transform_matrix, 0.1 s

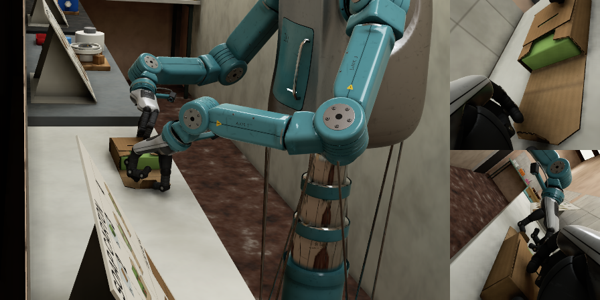R 461 -65 30, 22 35 -91, -1 93 36, 21, tips 17 22 107, 17 72 108, 6 44 74. L 490 154 3, 12 -3 -99, -71 70 -11, 21, tips 17 -22 106, 17 -72 108, 6 -43 74. Camera 748 1558 549, -28 -91 -30, -96 27 8
right matrix: -0.976 -0.006 0.218 0.461 0.072 0.934 0.349 -0.065 -0.206 0.356 -0.912 0.030; gripper: 0.021; thumb: 0.017 0.022 0.107; index: 0.017 0.072 0.108; middle: 0.006 0.044 0.074
left matrix: -0.698 -0.705 0.122 0.490 -0.713 0.700 -0.033 0.154 -0.062 -0.110 -0.992 0.003; gripper: 0.021; thumb: 0.017 -0.022 0.106; index: 0.017 -0.072 0.108; middle: 0.006 -0.043 0.074

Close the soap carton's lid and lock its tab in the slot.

right matrix: -0.976 -0.004 0.216 0.461 0.072 0.936 0.343 -0.065 -0.203 0.351 -0.914 0.027; gripper: 0.022; thumb: 0.017 0.022 0.106; index: 0.016 0.073 0.109; middle: 0.006 0.044 0.075
left matrix: -0.698 -0.704 0.132 0.491 -0.714 0.698 -0.049 0.152 -0.057 -0.128 -0.990 0.000; index: 0.016 -0.072 0.108; middle: 0.006 -0.043 0.075
